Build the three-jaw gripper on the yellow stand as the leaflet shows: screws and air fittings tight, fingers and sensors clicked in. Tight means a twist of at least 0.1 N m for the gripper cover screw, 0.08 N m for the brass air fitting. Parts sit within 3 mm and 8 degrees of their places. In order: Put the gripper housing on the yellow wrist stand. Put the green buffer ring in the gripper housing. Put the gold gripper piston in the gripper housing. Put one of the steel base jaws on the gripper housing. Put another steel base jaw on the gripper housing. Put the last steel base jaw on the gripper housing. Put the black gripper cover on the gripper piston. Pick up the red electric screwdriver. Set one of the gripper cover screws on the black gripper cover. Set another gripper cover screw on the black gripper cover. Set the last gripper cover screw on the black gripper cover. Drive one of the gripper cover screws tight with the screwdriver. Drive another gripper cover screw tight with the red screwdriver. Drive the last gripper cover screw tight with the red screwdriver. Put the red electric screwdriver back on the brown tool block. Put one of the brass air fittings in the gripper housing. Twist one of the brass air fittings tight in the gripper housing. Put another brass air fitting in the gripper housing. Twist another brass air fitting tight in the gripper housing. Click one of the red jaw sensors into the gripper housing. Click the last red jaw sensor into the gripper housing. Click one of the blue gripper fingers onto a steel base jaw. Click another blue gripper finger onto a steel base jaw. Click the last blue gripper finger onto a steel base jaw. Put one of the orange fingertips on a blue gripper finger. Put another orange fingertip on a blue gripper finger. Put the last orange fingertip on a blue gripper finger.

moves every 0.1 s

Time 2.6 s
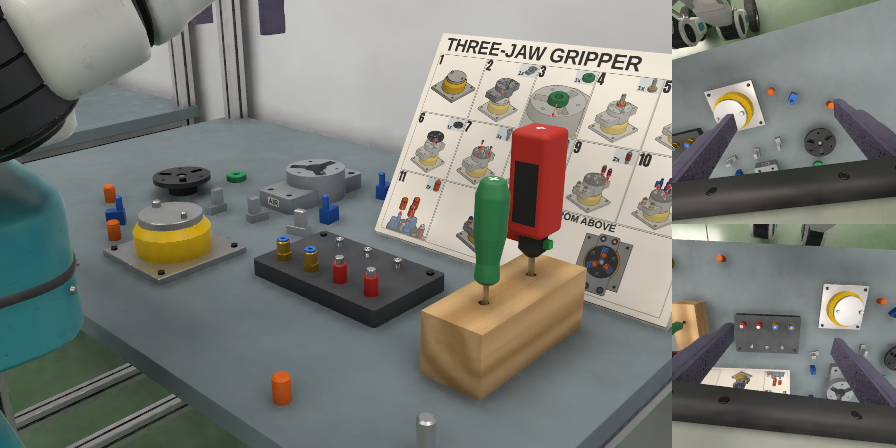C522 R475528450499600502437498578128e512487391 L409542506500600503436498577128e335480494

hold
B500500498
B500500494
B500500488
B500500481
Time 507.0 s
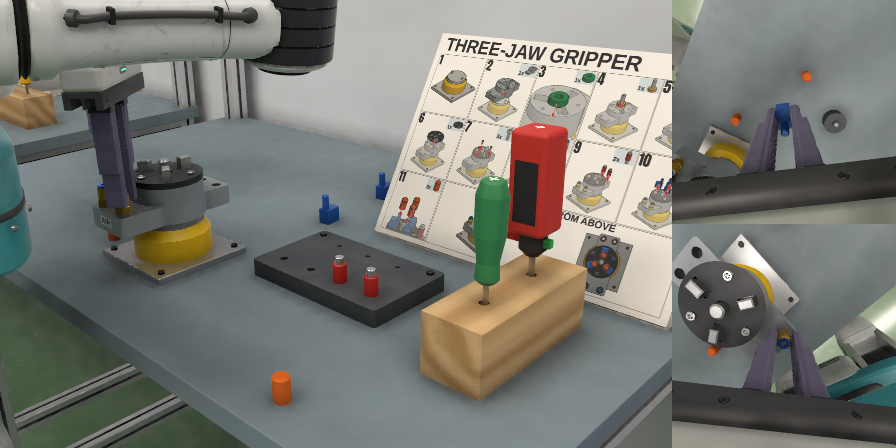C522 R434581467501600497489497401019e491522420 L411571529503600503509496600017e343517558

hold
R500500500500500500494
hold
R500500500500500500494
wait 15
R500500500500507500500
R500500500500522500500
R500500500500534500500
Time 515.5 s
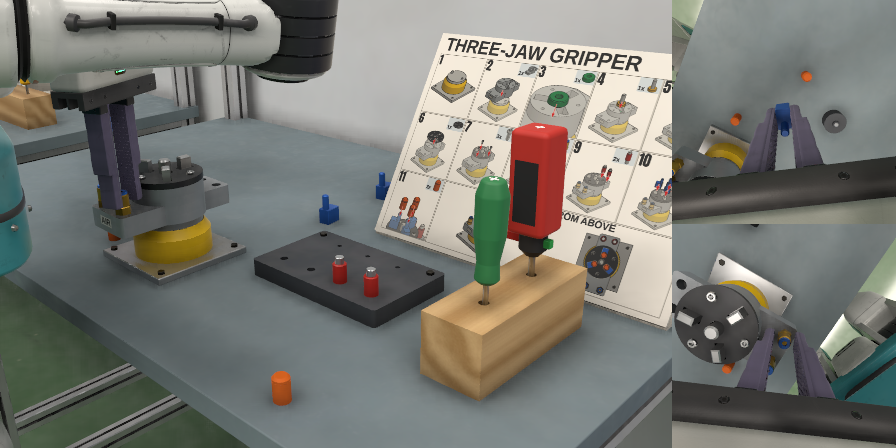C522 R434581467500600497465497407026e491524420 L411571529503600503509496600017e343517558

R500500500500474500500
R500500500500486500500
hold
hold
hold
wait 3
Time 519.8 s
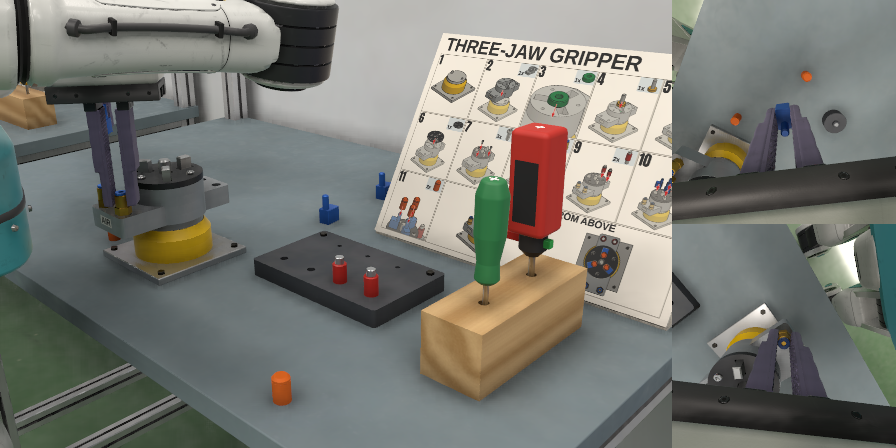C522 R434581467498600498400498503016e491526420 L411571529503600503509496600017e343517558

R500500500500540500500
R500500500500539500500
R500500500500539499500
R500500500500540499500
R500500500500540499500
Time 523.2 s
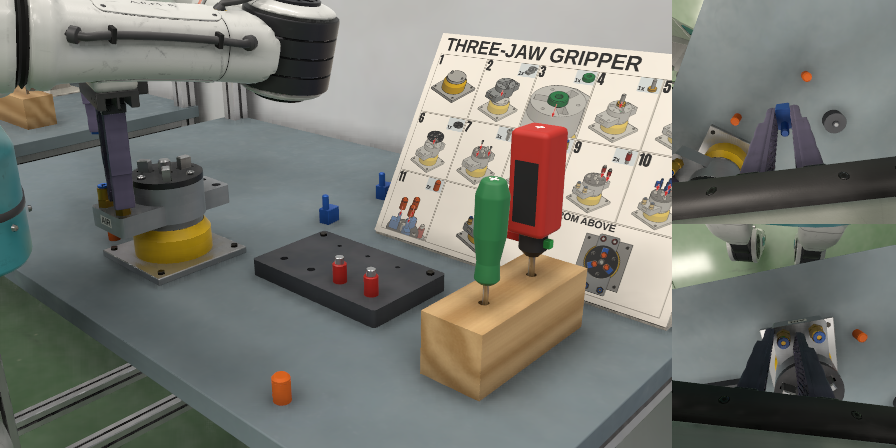C522 R434581467498600501451498587026e491528420 L411571529503600503509496600017e343517558

R500500500500470500500
R500500499500469500500
R500500500500469500500
R501500500500470500500
R500500500500470500500
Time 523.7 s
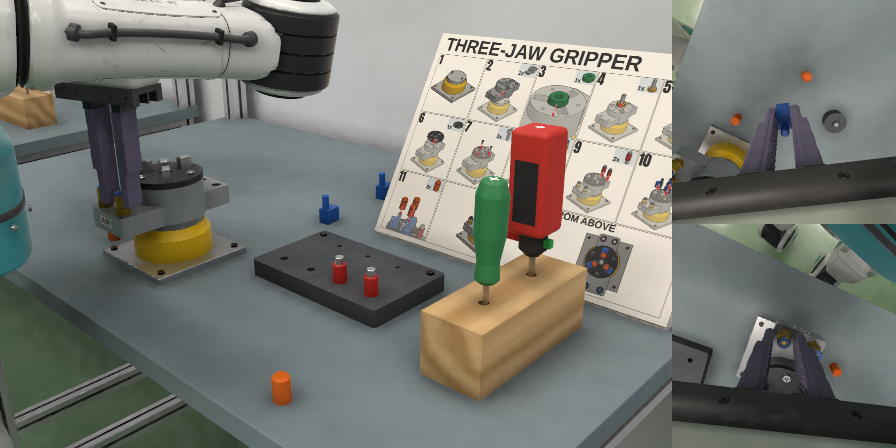C522 R434581467498600500411498546026e491527420 L411571529503600503509496600017e343517558

R500500500500469500500
R500500500500469500500
R501500500500470500500
R501500501500470500500
R500500501500469500500
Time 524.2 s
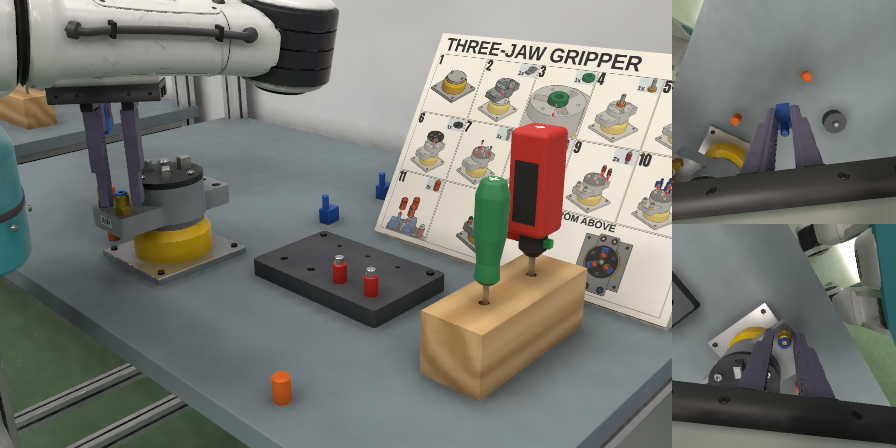C522 R434581467498600499401498490026e491526420 L411571529503600503509496600017e343517558

R499500500500469500500
R500500500500470500500
R500500500500470500500
R500500500500469500500
R500500500500469500500
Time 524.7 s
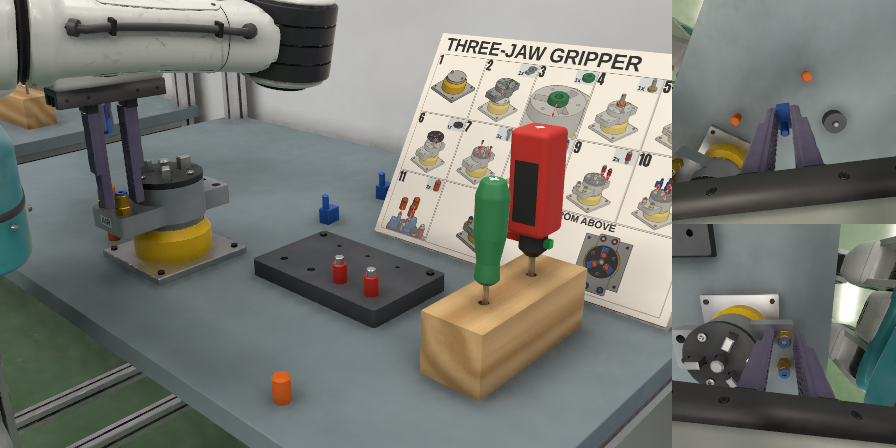C522 R434581467499600498423498437026e491526420 L411571529503600503509496600017e343517558

R501500500500470500500
R501500499500470500500
R500500499500469501500
R500500500500469501500
R500500501500470500500
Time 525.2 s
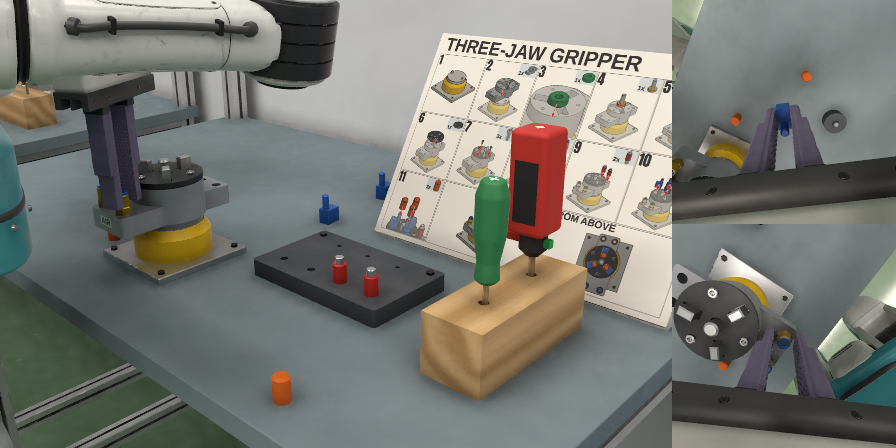C522 R434581467500600497470497405026e491525420 L411571529503600503509496600017e343517558

R500500501500475500500
R500500500500486500500
hold
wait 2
R499500500
hold
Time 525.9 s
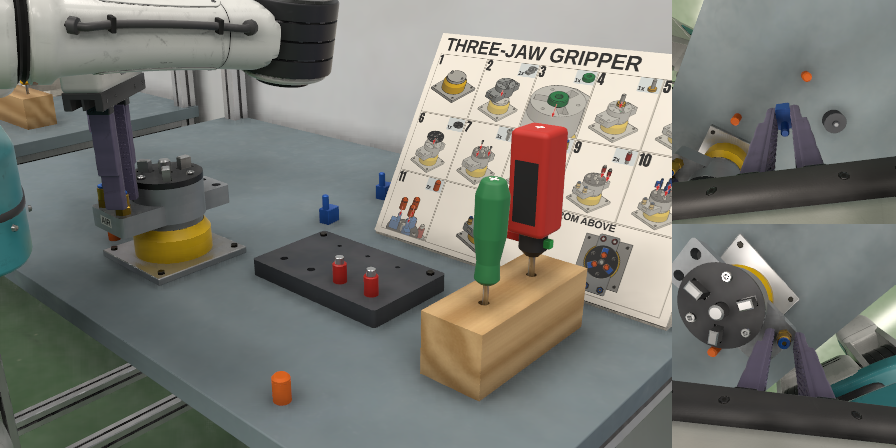C522 R434581467500600497487497401026e491525420 L411571529503600503509496600017e343517558

hold
R500500500500500500493
hold
hold
R500500500500500500493
hold
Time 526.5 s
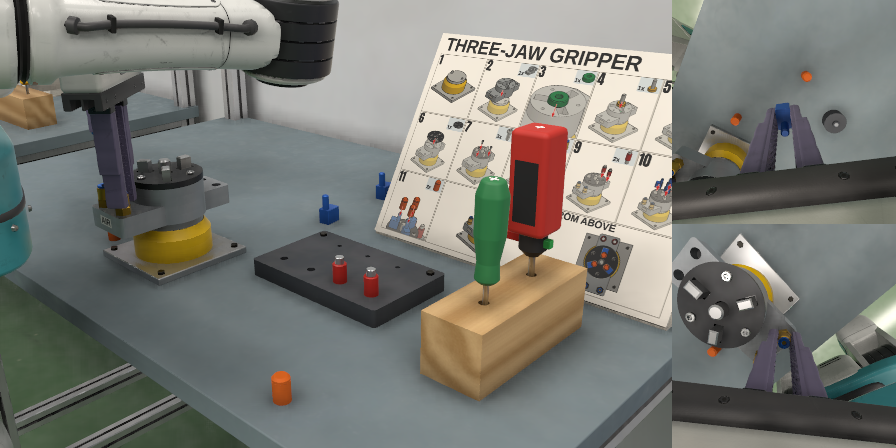C522 R434581467500600497487497401016e491525420 L411571529503600503509496600017e343517558

R500500500500500500494
hold
R500500500500500500494
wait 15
R500500500500506500500
R500500500500521500500
R500500500500534500500
R500500500500539499500
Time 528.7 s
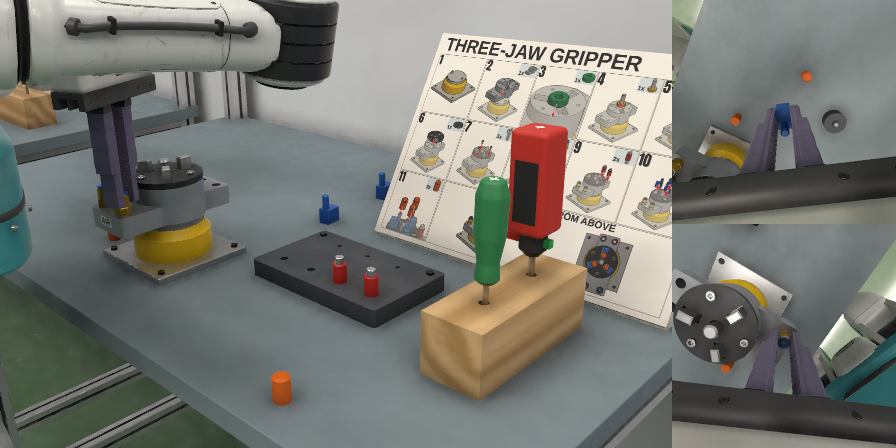C522 R434581467499600497453497412016e491525420 L411571529503600503509496600017e343517558

R500500500500540499500
R500500500500540500500
R500500500500539500500
R500500500500539500500
R500500500500540500500
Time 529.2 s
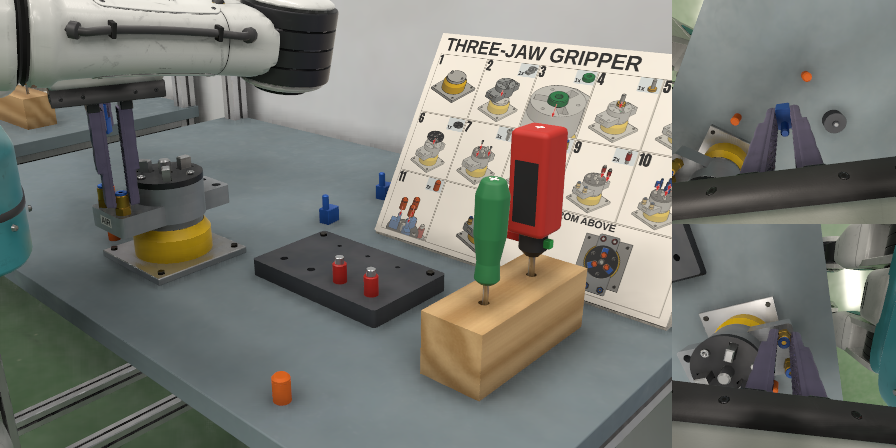C522 R434581467498600498406498467016e491526420 L411571529503600503509496600017e343517558

R500500500500540500500
R500500500500540500500
R500500500500540500500
R500500500500535500500
R500500500500525500500
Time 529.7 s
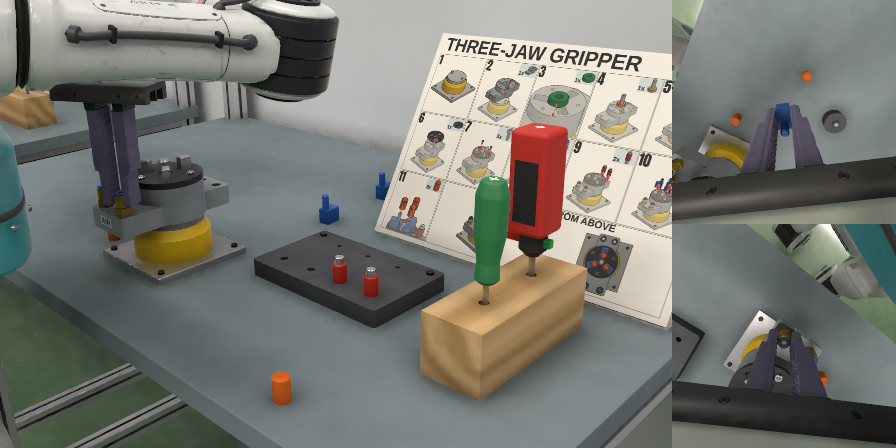C522 R434581467498600500406498535016e490528420 L411571529503600503509496600017e343517558

R500500500500517500500
R500500500500514500500
R500500500500513500500
R500500500500513500500
R500500500500513500500
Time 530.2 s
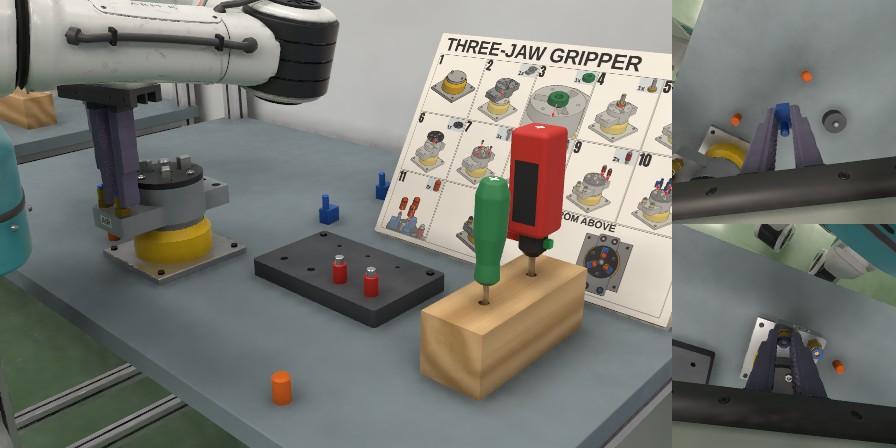C522 R434581467498600500419498558016e490529420 L411571529503600503509496600017e343517558

R500500500500513500500
R500500500500513500500
R500500500500513500500
R500500500500514500500
R500500500500513500500
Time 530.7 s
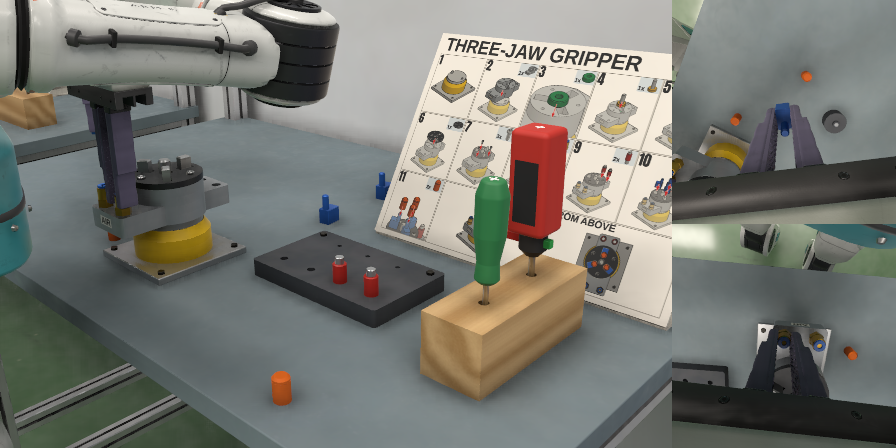C522 R434581467498600501436498577016e490529420 L411571529503600503509496600017e343517558

R500500500500513500500
R500500500500513500500
R500500500500513500500
R500500500500514500500
R500500500500514499500
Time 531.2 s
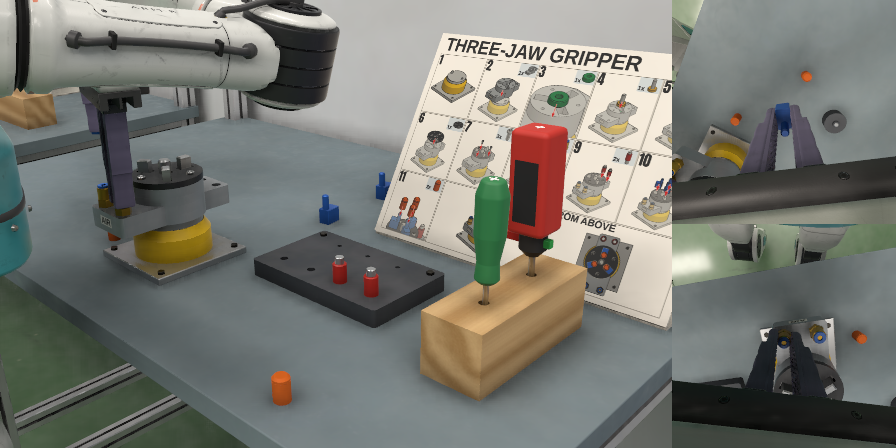C522 R434581467498600501457498590016e490530420 L411571529503600503509496600017e343517558

R500500500500513499500
R500500500500496501500
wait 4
R500500500500500500514
R500500500500500500510
hold
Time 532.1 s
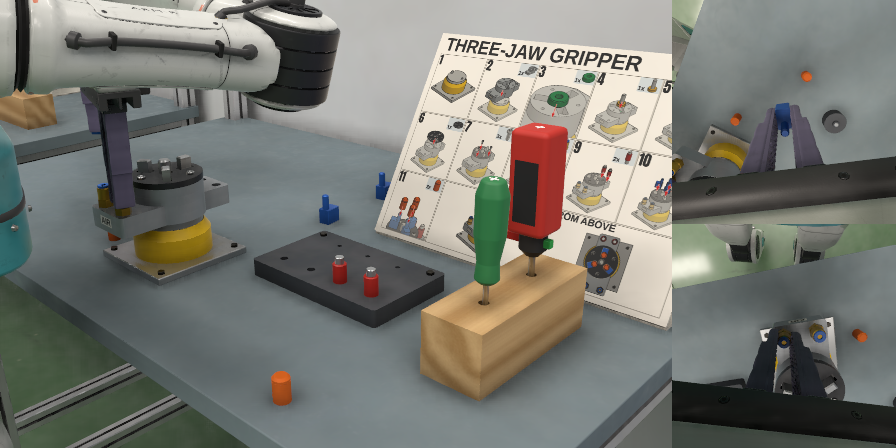C522 R434581467498600501456498590016e491530419 L411571529503600503509496600017e343517558

hold
hold
hold
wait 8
R500500500500495500500
R500500500500483500500
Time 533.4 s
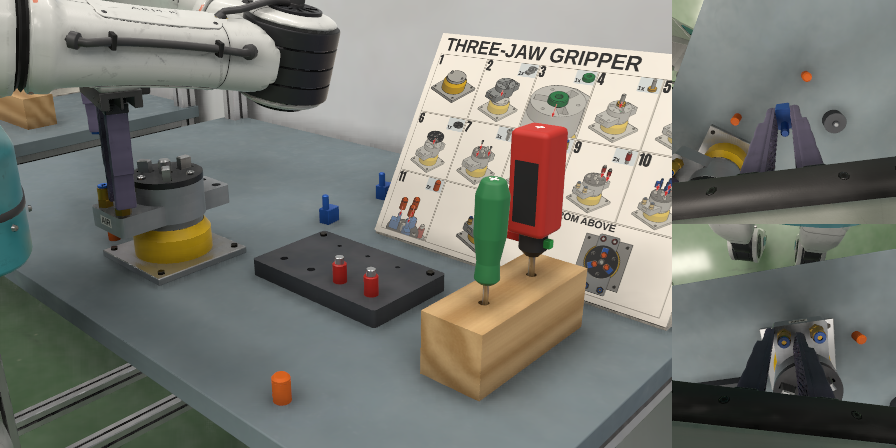C522 R434581467498600501450498587026e490530419 L411571529503600503509496600017e343517558

R500500500500473500500
R500500500500470500500
R500500500500470500500
R500500499500470500500
R500500499500474500500
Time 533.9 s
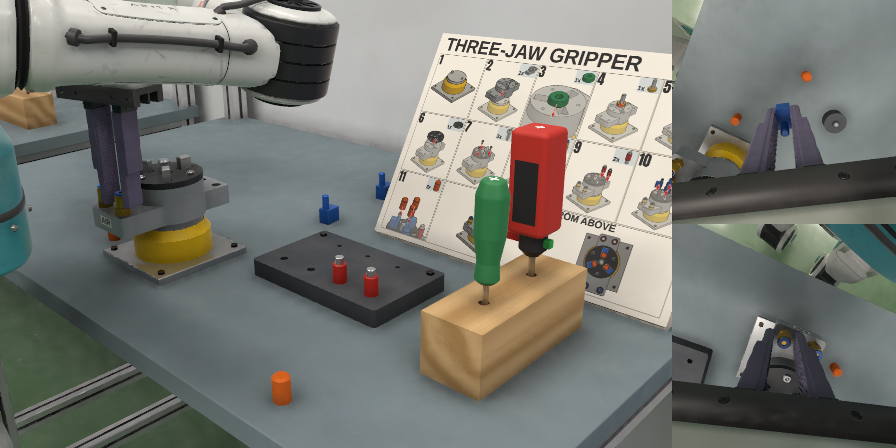C522 R434581467497600500412498547026e490529420 L411571529503600503509496600017e343517558

R500500500500486500500
hold
hold
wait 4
R500500500500500500474
hold
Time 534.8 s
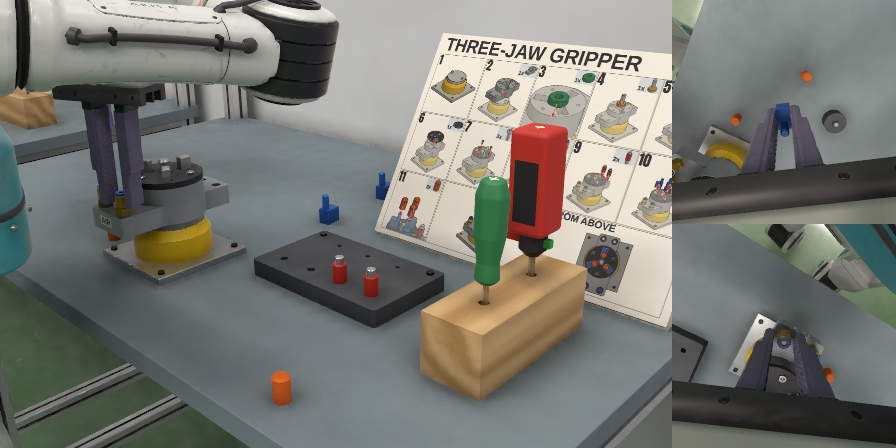C522 R434581467497600500409498541026e490529420 L411571529503600503509496600017e343517558

hold
hold
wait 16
R500500500500502500500
R500500500500506500500
R500500500500509500500
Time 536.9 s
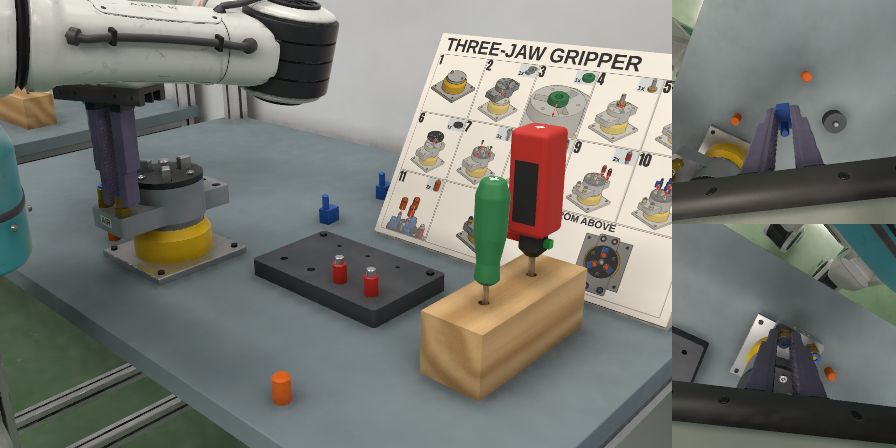C522 R434581467497600500410498544016e490529420 L411571529503600503509496600017e343517558

R500500500500511500500
R500500500500511500500
R500500500500511500500
R500500500500510500500
R500500500500507500500
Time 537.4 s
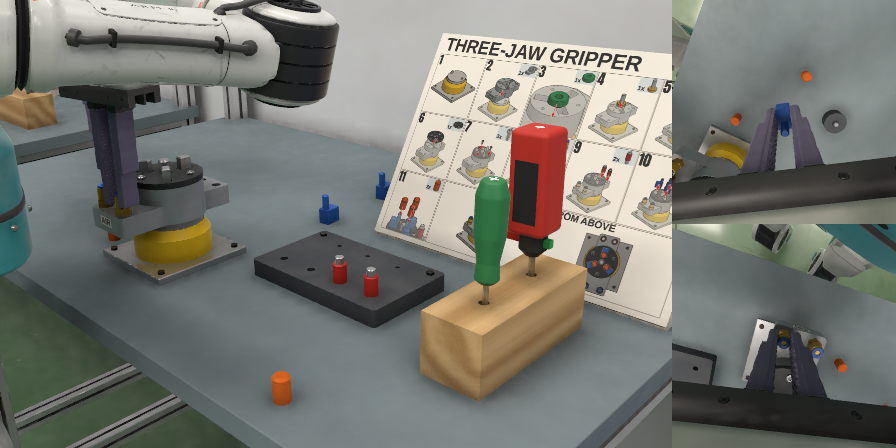C522 R434581467497600500420498561016e490529420 L411571529503600503509496600017e343517558

R500500500500505500500
R500500500500504500500
R500500500500504500500
R500500500500504500500
R500500500500504500500
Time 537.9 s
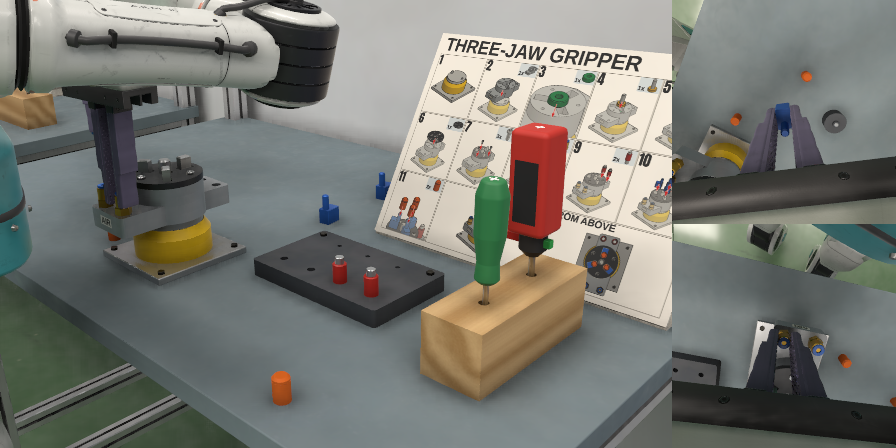C522 R434581467497600500425498566016e490529420 L411571529503600503509496600017e343517558

R500500500500504500500
R500500500500504500500
R500500500500504500500
R500500500500504500500
R500500500500504500500
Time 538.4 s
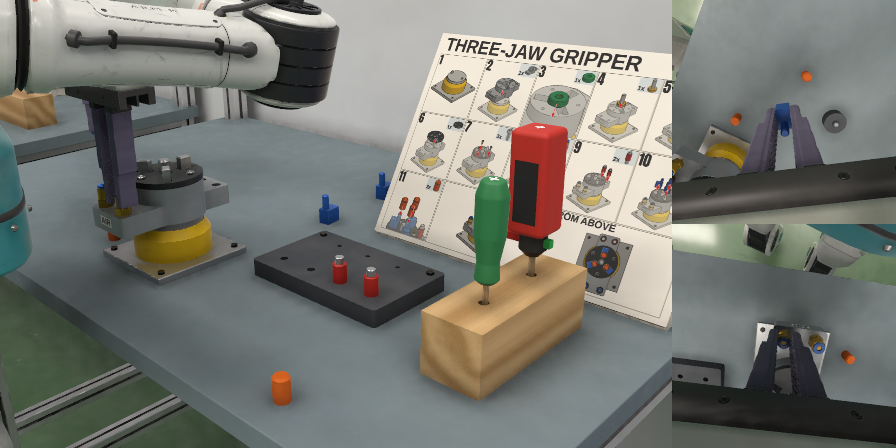C522 R434581467497600500430498571016e490530420 L411571529503600503509496600017e343517558

R500500500500504500500
R500500500500504500500
R500500500500504500500
R500500500500504500500
R500500500500504500500
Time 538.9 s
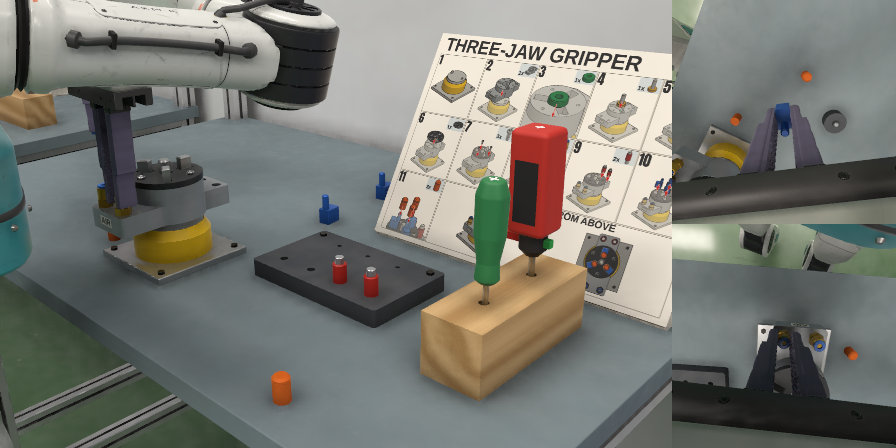C522 R434581467498600501435498576016e490530420 L411571529503600503509496600017e343517558

R500500500500504500500
R500500500500505500500
R500500500500508500500
R500500500500510500500
R500500500500511500500
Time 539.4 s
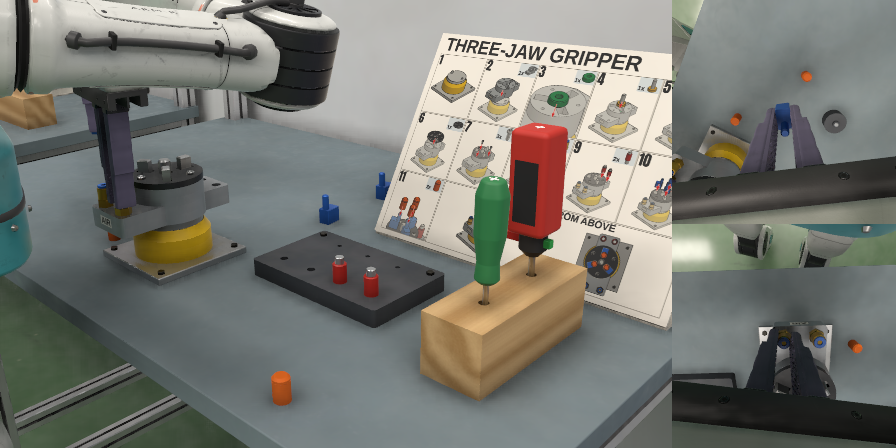C522 R434581467498600501445498583016e490530420 L411571529503600503509496600017e343517558

R500500500500511500500
R500500500500511500500
R500500500500510500500
R500500500500507500500
R500500500500504500500
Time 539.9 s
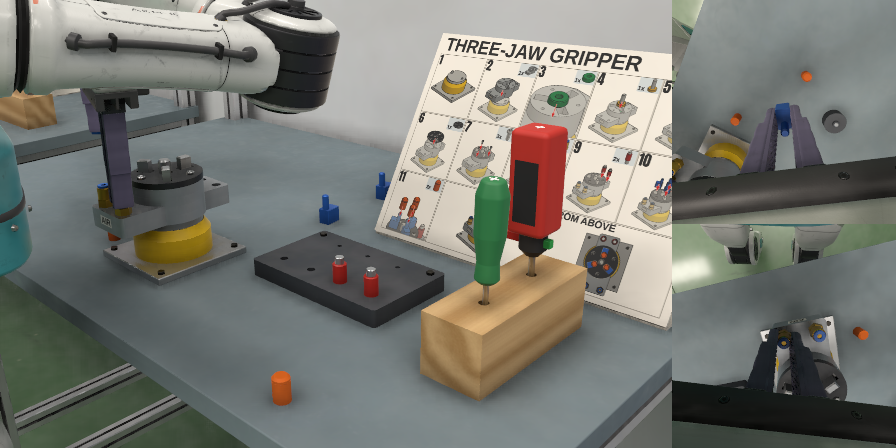C522 R434581467498600501460498592016e490531419 L411571529503600503509496600017e343517558

R500500500500504500500
R500500500500504500500
R500500500500504500500
R500500500500504500500
R500500500500504500500
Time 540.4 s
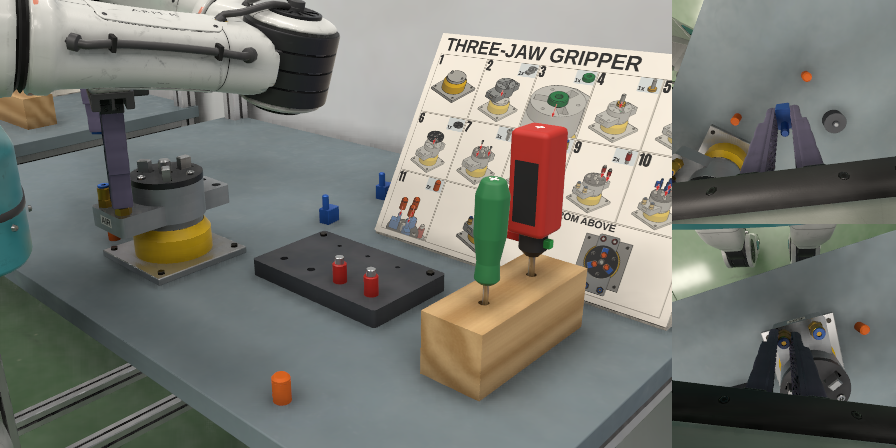C522 R434581467498600501467498594016e490531419 L411571529503600503509496600017e343517558

R500500500500504500500
R500500500500504500500
R500500500500504500500
R500500500500504500500
R500500500500503500500
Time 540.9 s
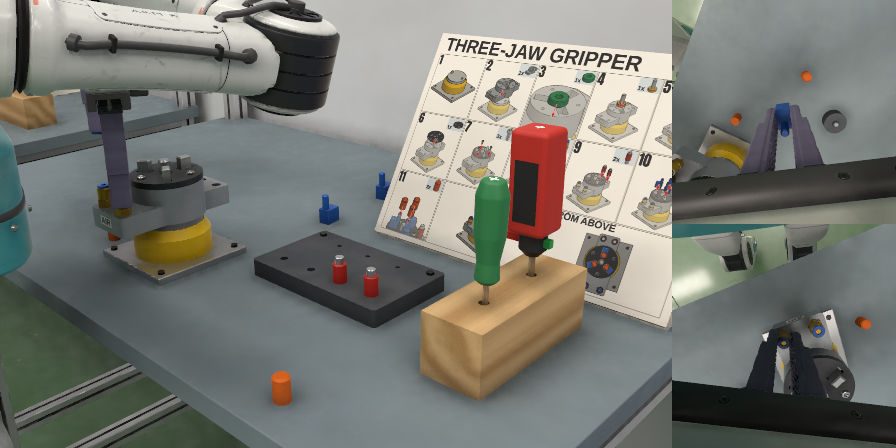C522 R434581467498600502473498596016e490531419 L411571529503600503509496600017e343517558

R500500500500504500500
R500500500500504500500
R500500500500504500500
R500500500500504500500
R500500500500503500500
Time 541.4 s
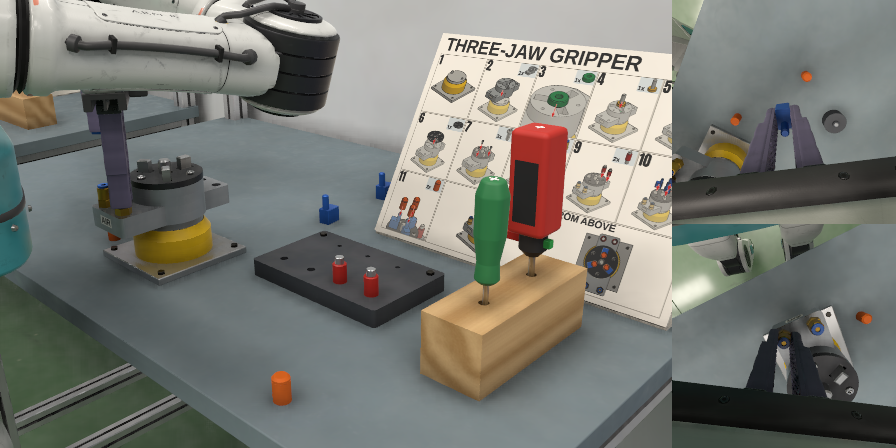C522 R434581467498600502480498598016e490531419 L411571529503600503509496600017e343517558

R500500500500503500500
hold
hold
R500500500500500500515e495517502
R500500500500500500510e495517502
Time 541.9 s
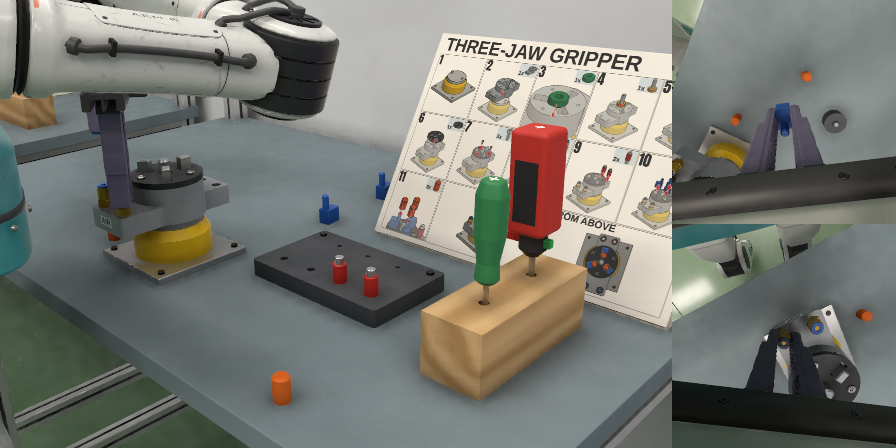C522 R434581467498600502482498598016e490534420 L411571529503600503509496600017e343517558

Re498506500
hold
hold
hold
hold
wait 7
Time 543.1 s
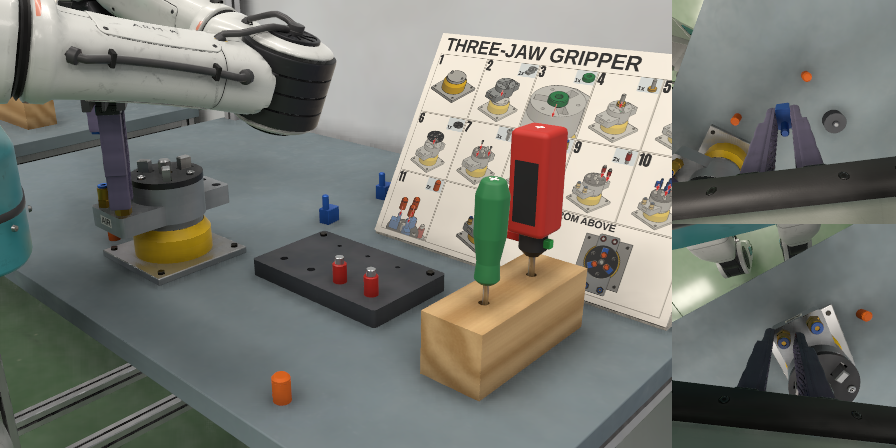C522 R434581467498600502482498598026e489535420 L411571529503600503509496600017e343517558

R500500500500500500493
hold
hold
R500500500500500500504
R500500500500500500493
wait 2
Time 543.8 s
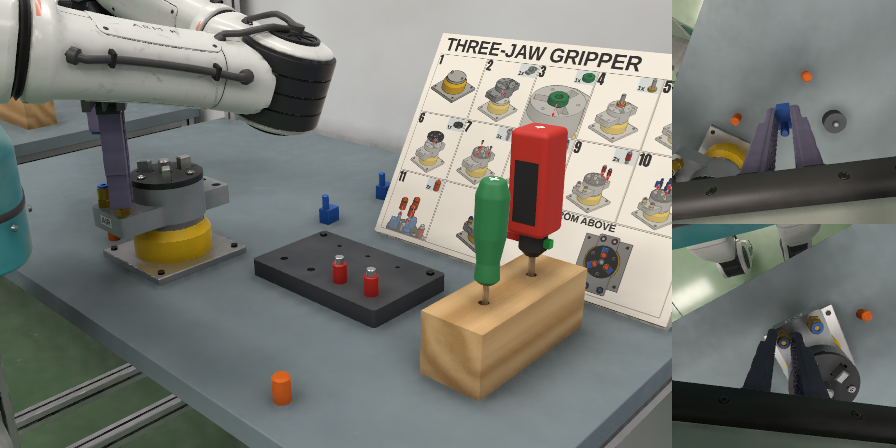C522 R434581467498600502482498598020e489535420 L411571529503600503509496600017e343517558

R500500500500500500504
R500500500500500500504
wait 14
R500500500500500500515
R500500500500500500510
hold
hold
hold
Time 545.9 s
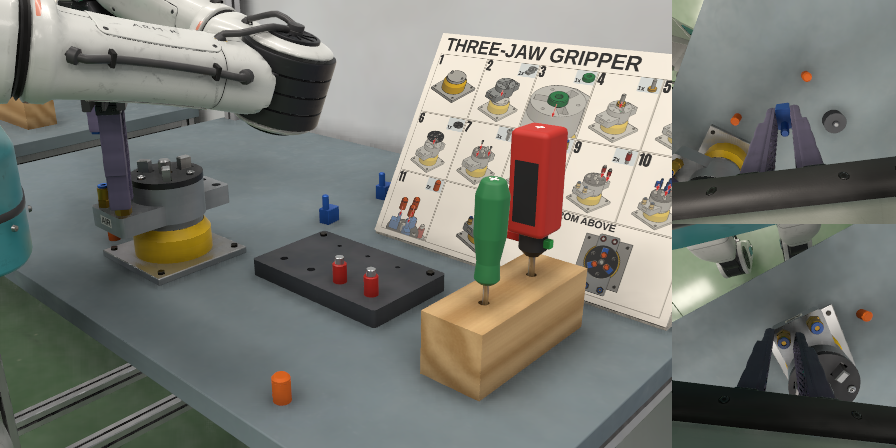C522 R434581467498600502482498598026e489535420 L411571529503600503509496600017e343517558

hold
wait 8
R500500500500495500500
R500500500500483500500
R500500500500474500500
R500500500501470500500
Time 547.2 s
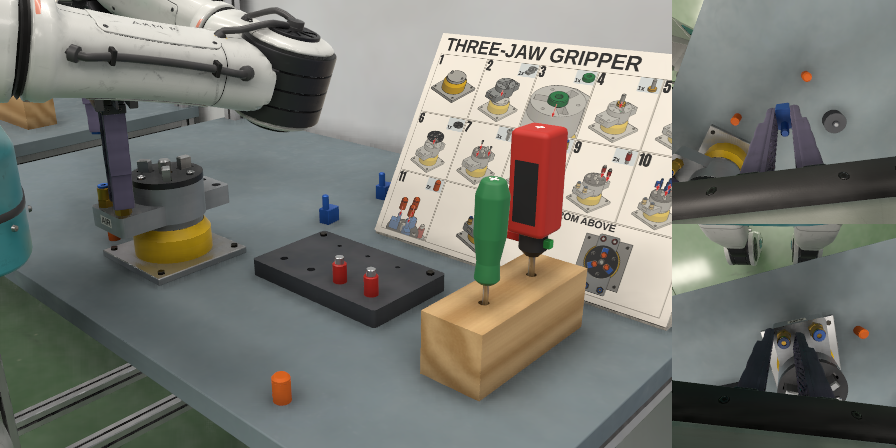C522 R434581467498600501456498590026e489535420 L411571529503600503509496600017e343517558

R500500500501469500500
R500500500500469500500
R500500500500470500500
R501500500501470500500
R501500500501469500500
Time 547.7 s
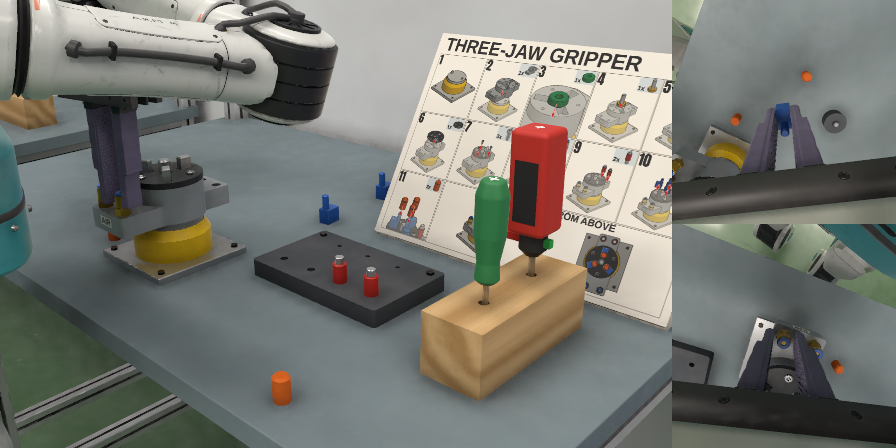C522 R434581467497600501414497550026e490533419 L411571529503600503509496600017e343517558

R500500500500469500500
R500500500500470500500
R500500500500470500500
R500500499500469500500
R500500500501469500500
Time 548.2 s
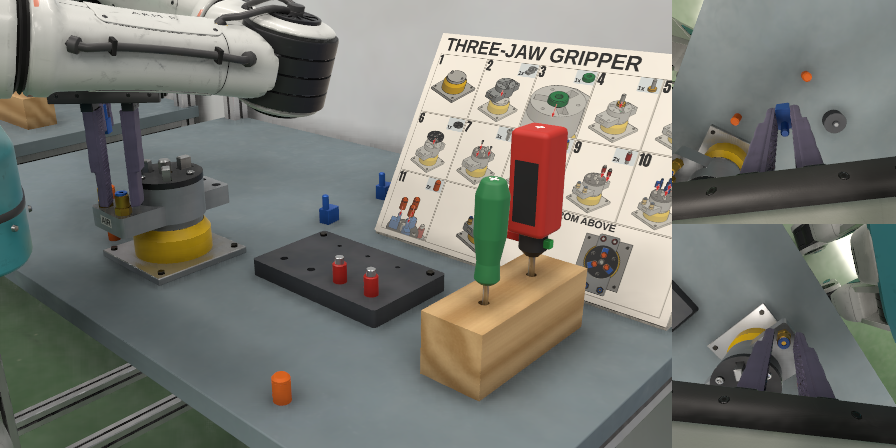C522 R434581467497600499400497494026e490532420 L411571529503600503509496600017e343517558

R500500500501470500500
R500500500500470500500
R500500500500469500500
R500500500500469500500
R500500500501470501500
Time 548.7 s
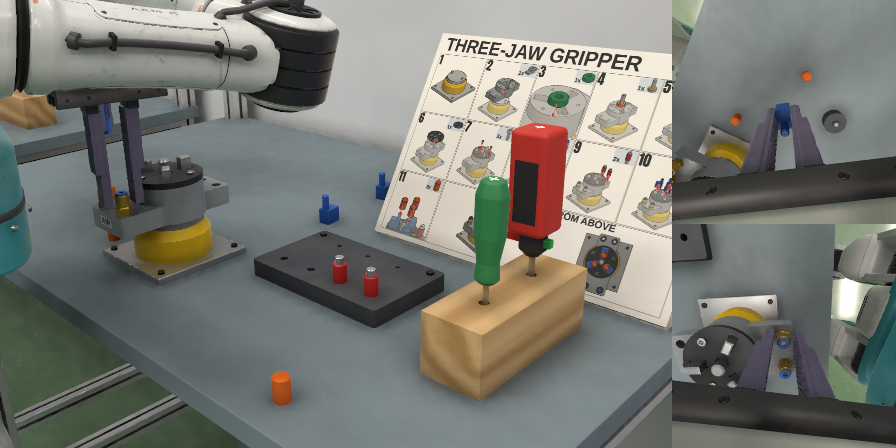C522 R434581467497600498420497440026e490530420 L411571529503600503509496600017e343517558

R500500501501470501500
R500500500501469500500
R500500500500469500500
R500500500500470500500
R500500500501470500500
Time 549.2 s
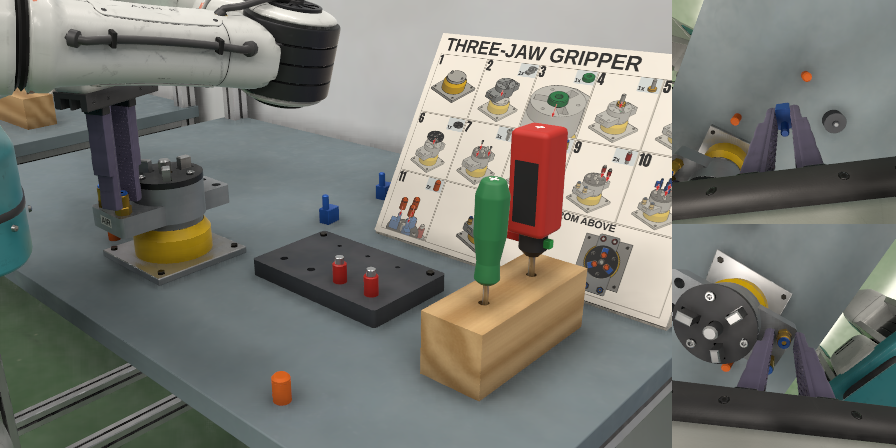C522 R434582467498600497465497406026e491529419 L411571529503600503509496600017e343517558

R500500500501469500500
R500500500501469500500
R500500501500470500500
R500500500500475500500
R500500500500486500500
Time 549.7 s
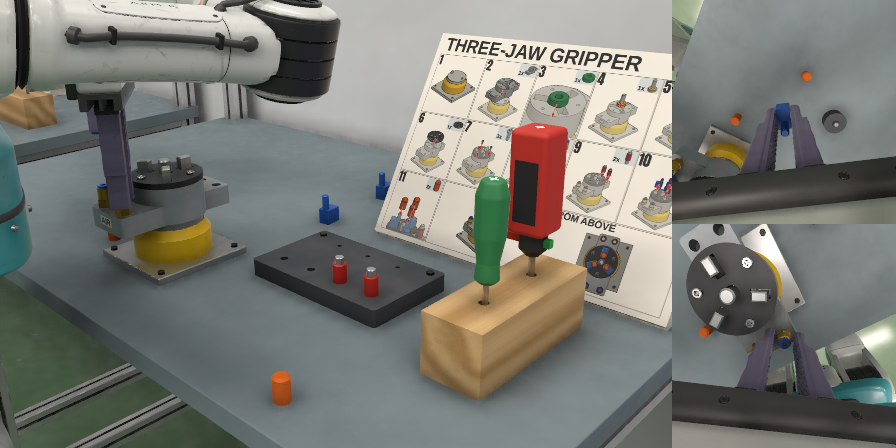C522 R434581467499600497517498401026e491528419 L411571529503600503509496600017e343517558

hold
hold
R499500499
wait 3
R500500500500500500493
hold
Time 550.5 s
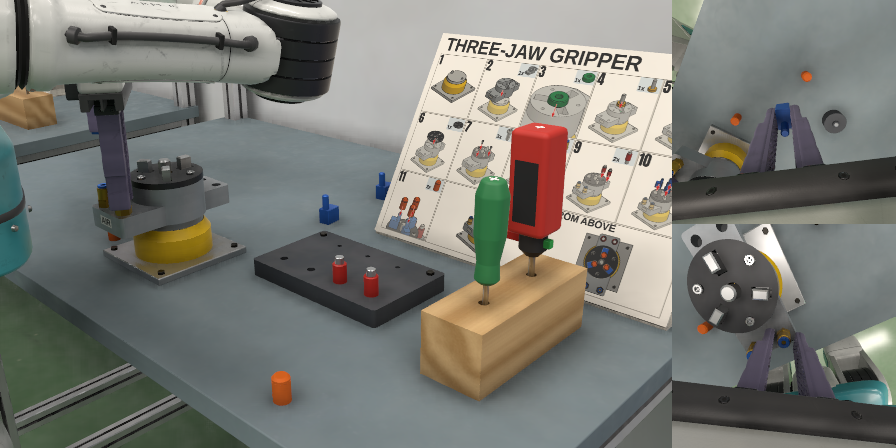C522 R434581467499600497518498402026e491528419 L411571529503600503509496600017e343517558

hold
R500500500500500500504
R500500500500500500493
hold
hold
R500500500500500500504
